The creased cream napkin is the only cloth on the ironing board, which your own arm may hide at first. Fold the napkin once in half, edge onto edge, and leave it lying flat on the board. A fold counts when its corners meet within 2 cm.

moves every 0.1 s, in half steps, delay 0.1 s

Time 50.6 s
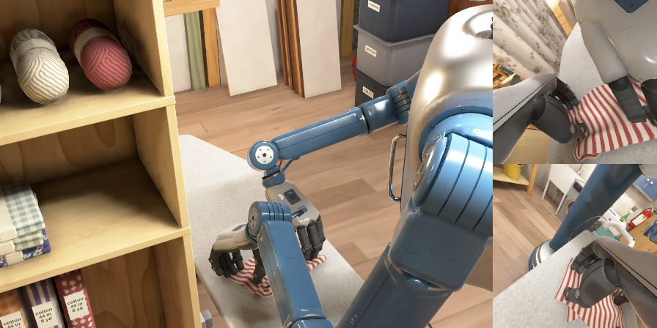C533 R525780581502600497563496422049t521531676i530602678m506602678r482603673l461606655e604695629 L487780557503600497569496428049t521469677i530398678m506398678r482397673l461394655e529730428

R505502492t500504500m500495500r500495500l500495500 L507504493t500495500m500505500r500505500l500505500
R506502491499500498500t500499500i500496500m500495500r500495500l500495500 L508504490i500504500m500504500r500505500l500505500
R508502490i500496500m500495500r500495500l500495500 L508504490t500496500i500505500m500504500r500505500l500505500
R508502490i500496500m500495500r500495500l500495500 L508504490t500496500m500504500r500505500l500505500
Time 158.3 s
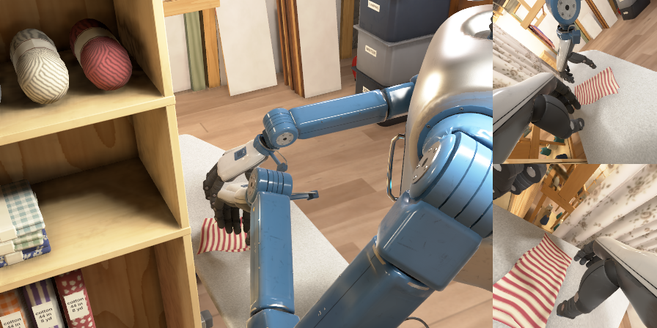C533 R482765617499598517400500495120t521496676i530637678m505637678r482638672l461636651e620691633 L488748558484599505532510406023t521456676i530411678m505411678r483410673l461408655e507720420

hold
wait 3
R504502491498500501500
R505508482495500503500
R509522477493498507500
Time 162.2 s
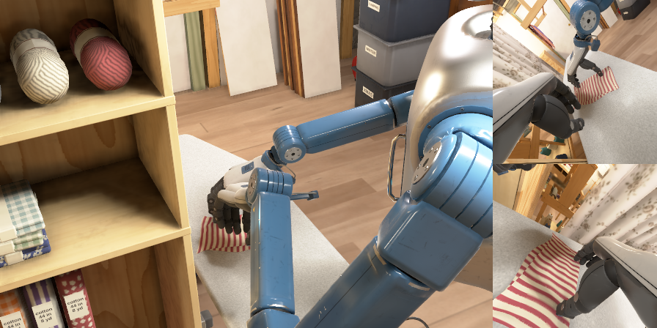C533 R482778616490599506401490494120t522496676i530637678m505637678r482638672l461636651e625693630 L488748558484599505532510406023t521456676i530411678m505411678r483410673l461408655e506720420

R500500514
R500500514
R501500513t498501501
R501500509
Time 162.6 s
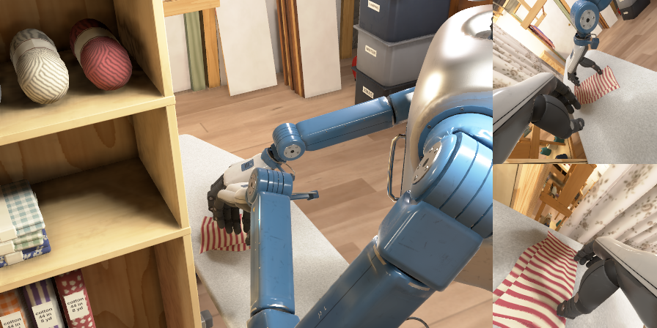C533 R482778620490599506401490494120t521496676i530637678m505637678r482638672l461636651e624692631 L488748558484599505532510406023t521456676i530411678m505411678r483410673l461408655e506720420

R502500506
hold
hold
hold
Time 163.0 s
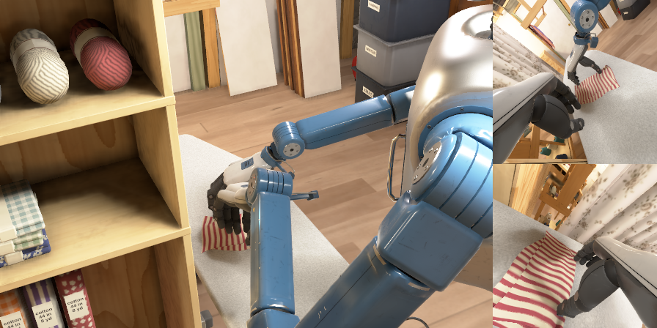C533 R482778621490599506401490494120t521496677i530637678m505637678r482638672l461636651e624691632 L488748558484599505532510406023t521456676i530411678m505411678r483410673l461408655e507720420

R503500498
hold
hold
hold
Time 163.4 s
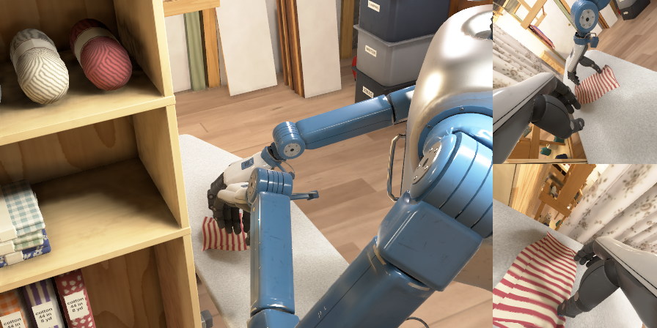C533 R482778621489599506401490494120t520496677i530637678m505637678r482638672l461636651e624691632 L488748558484599505532510406023t521456676i530411678m505411678r483410673l461408655e506720420

hold
Rt500500499
hold
Rt501500500
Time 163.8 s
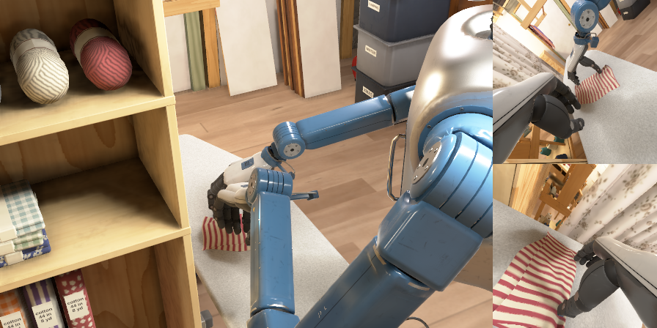C533 R482778621489599506401490494120t520496677i530637678m505637678r482638672l461636651e624691632 L488748558484599505532510406023t521456676i530411678m505411678r483410673l461408655e507720420

hold
hold
hold
Rt502501500
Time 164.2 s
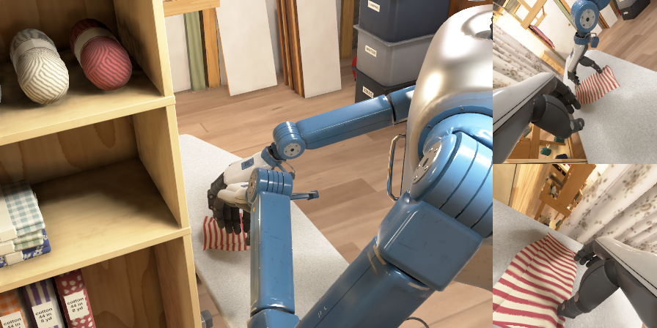C533 R482778621489599506401490494120t520496677i530637678m505637678r482638672l461636651e624691632 L488748558484599505532510406023t521456676i530411678m505411678r483410673l461408655e507720420

hold
hold
hold
hold
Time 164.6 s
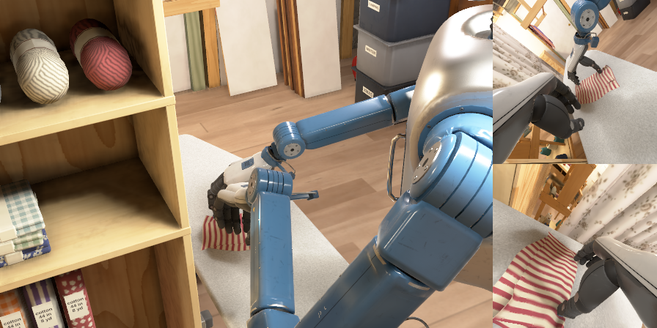C533 R482778621489599506401490494120t521496676i530637678m505637678r482638672l461636651e624691632 L488748558484599505532510406023t521456676i530411678m505411678r483410673l461408655e506720420

hold
hold
hold
Rt502500501
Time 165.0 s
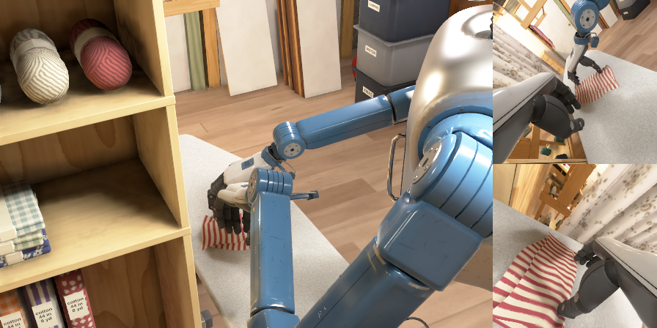C533 R482778621489599506401490494120t521496676i530637678m505637678r482638672l461636651e624691632 L488748558484599505532510406023t521456676i530411678m505411678r483410673l461408655e507720420

hold
hold
hold
Rt502500500
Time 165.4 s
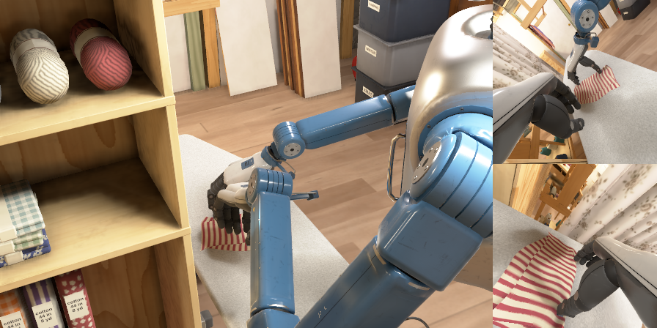C533 R482778621489599506401490494120t521496677i530637678m505637678r482638672l461636651e624691632 L488748558484599505532510406023t521456676i530411678m505411678r483410673l461408655e507720420

hold
hold
Rt502500499
hold
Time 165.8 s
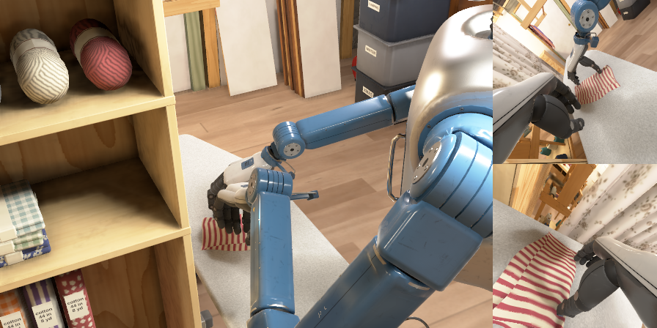C533 R482778621489599506401490494120t521496677i530637678m505637678r482638672l461636651e624691632 L488748558484599505532510406023t521456676i530411678m505411678r483410673l461408655e507720420

hold
hold
hold
hold
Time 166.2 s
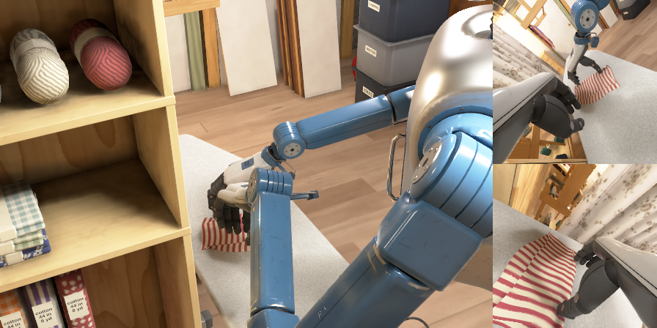C533 R482778621489599506401490494120t522495676i530637678m505637678r482638672l461636651e624691632 L488748558484599505532510406023t521456676i530411678m505411678r483410673l461408655e507720420

Rt501501501
hold
hold
hold
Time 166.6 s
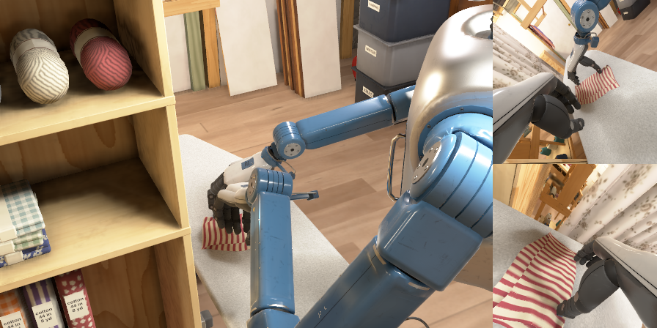C533 R482778621489599506401490494120t522496677i530637678m505637678r482638672l461636651e624691632 L488748558484599505532510406023t521456676i530411678m505411678r483410673l461408655e507720420

hold
hold
hold
hold
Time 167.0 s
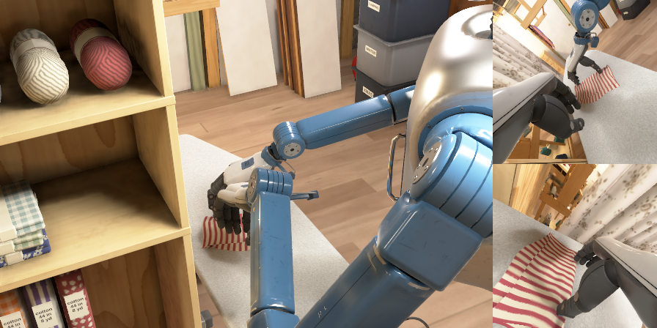C533 R482778621489599506401490494120t522496677i530637678m505637678r482638672l461636651e624691632 L488748558484599505532510406023t521456676i530411678m505411678r483410673l461408655e507720420

Rt500501500
hold
hold
hold
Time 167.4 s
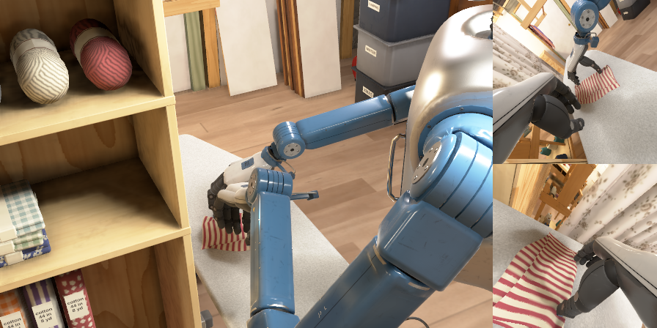C533 R482778621489599506401490494120t522496677i530637678m505637678r482638672l461636651e624691632 L488748558484599505532510406023t521456676i530411678m505411678r483410673l461408655e507720420

hold
R501500494
R502502492
R501502490
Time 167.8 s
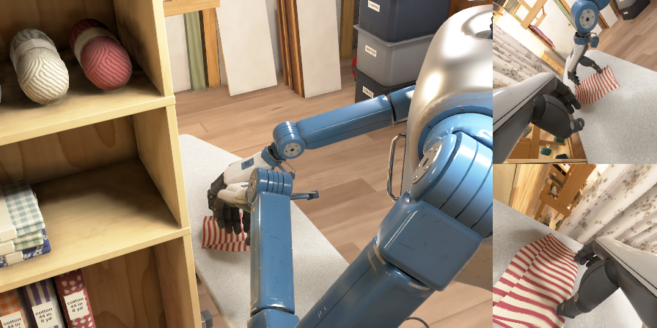C533 R482778621489599506401490494120t521496677i530637678m505637678r482638672l461636651e624691632 L488748558484599505532510406023t521456676i530411678m505411678r483410673l461408655e507720420

R502500489500500504500
R502500489
R502502489t503502501
Rt504502501
